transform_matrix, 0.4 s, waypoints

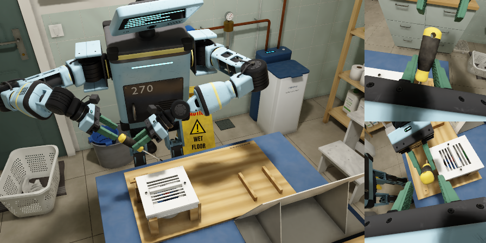R 385 -193 304, 4 70 -71, 100 -6 0, 52. L 392 -126 235, 14 -87 -48, -99 -9 -12, 30. Base. Camera 1322 -148 988, -79 17 -59, 24 97 -3
right matrix: 0.049 0.998 0.042 0.385 0.706 -0.064 0.705 -0.193 0.706 -0.005 -0.708 0.304; gripper: 0.052
left matrix: -0.066 -0.989 0.136 0.392 -0.493 -0.086 -0.866 -0.126 0.867 -0.125 -0.482 0.235; gripper: 0.030
base: 0.000 0.000 0.000

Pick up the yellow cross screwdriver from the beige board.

right matrix: 0.048 0.997 0.055 0.391 0.711 -0.073 0.700 -0.151 0.702 0.006 -0.712 0.254; gripper: 0.044
left gripper: 0.000
